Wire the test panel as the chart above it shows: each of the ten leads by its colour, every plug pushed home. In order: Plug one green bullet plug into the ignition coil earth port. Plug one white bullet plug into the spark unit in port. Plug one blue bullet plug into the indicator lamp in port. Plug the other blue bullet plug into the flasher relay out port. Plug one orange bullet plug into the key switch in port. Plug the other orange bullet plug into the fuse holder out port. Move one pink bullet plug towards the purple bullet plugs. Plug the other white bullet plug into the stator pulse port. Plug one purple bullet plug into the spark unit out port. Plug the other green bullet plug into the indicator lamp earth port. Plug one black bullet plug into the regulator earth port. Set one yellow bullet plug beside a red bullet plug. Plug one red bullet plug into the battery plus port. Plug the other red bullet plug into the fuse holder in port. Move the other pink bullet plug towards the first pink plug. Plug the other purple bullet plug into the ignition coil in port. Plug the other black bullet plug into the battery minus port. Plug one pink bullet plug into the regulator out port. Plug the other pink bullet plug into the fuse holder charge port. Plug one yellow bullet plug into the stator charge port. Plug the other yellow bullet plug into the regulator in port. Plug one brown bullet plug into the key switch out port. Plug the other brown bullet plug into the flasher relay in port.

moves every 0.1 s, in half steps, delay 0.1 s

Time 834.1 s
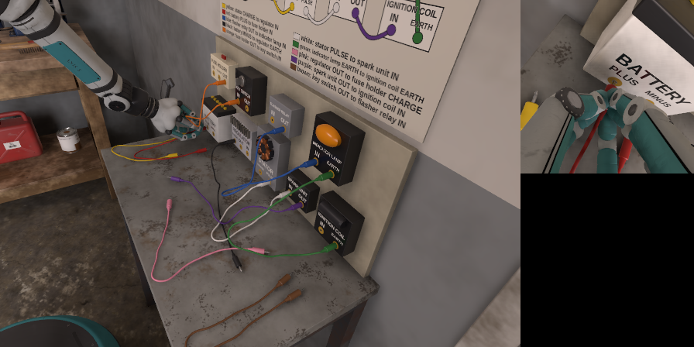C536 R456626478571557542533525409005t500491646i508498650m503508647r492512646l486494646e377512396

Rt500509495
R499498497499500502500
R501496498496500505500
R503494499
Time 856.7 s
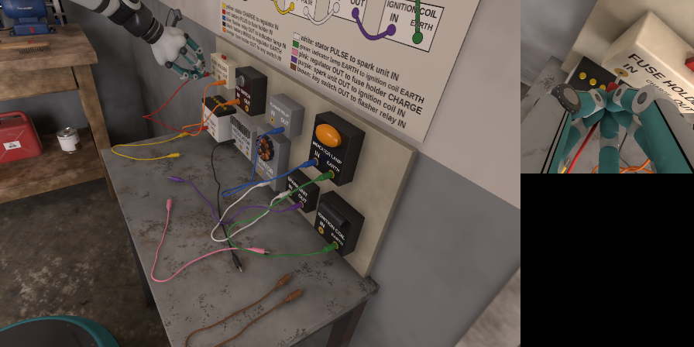C536 R460582481561571535529521407006t500489646i508497644m507509646r495510645l491495646e368501380

R503498499
R503498499
R503498499
hold
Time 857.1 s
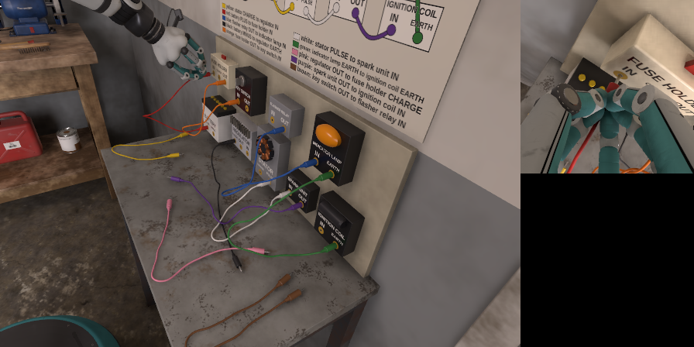C536 R461582481561571535529521407006t500489646i508497644m507509646r495510645l491495646e369502380

R501498496
hold
hold
R501498498
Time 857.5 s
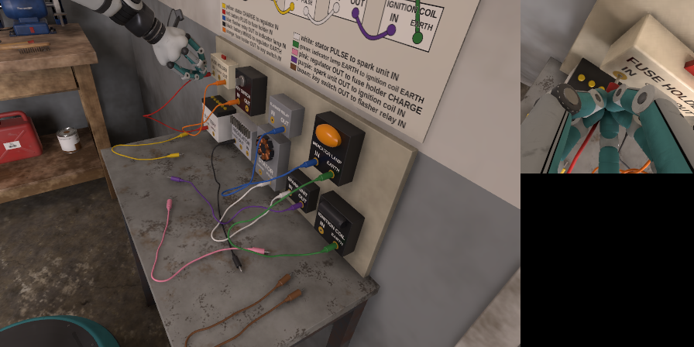C536 R461582481561571535529521407006t500489646i508497644m507509646r495510645l491495646e369502381

hold
hold
hold
hold
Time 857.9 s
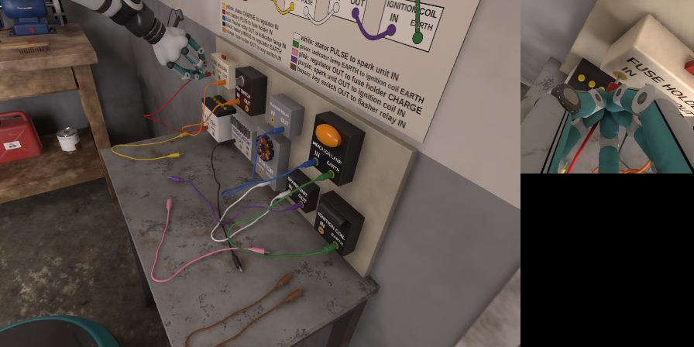C536 R461582482561571535529521407006t500489646i508497644m507509646r495510645l491495646e369502381

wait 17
R503498499
R504498499
R504498499
R506498500
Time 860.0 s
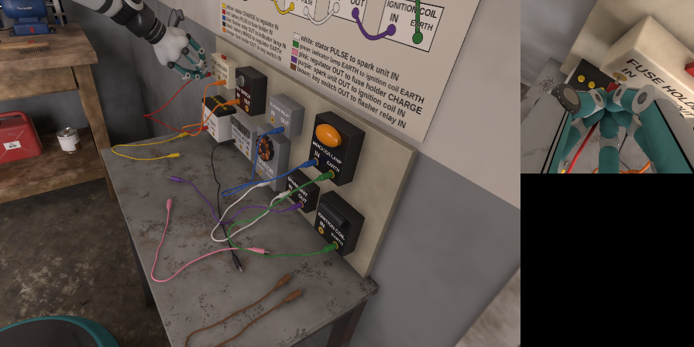C536 R461582482561571535529521407006t500489646i508497644m507509646r495510645l491496646e369502381

R506498500
R506498500r505490494
hold
hold
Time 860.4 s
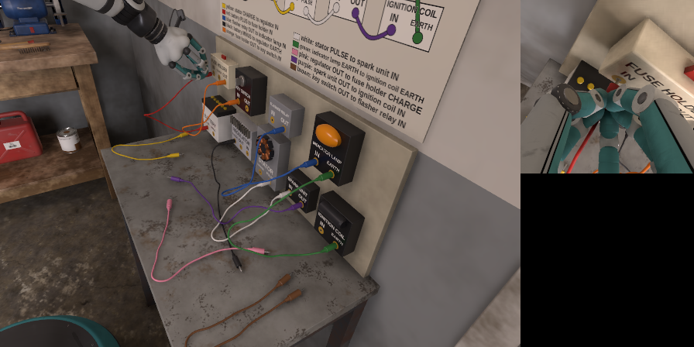C536 R462583482561571535529521407006t500489646i508497644m507509646r495510645l490496646e370502381

hold
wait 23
R501498496
hold
R499498496t500505497i496502497m495494495r502493496l506503496
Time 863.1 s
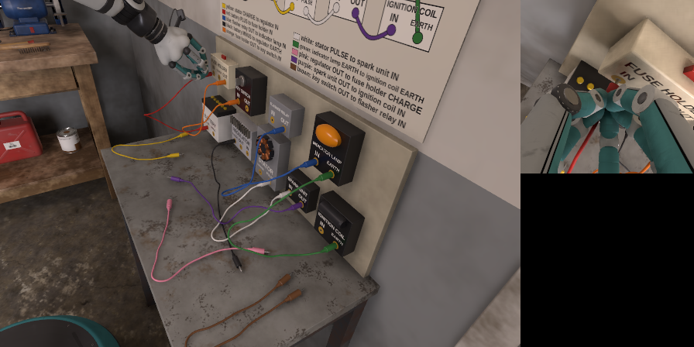C536 R462582482561571535529521407006t500489646i508497644m507509646r495510645l491496646e370502381

R498500495t500498499i503499500m500501499r498499499l499501499
R499500496504500495500t500494500i508498502m503505500r495503501l494499501
R499502496508500490500t500495500i507498502r494504501l493500501
R498502495509500486500m502504501r495504502l493500502
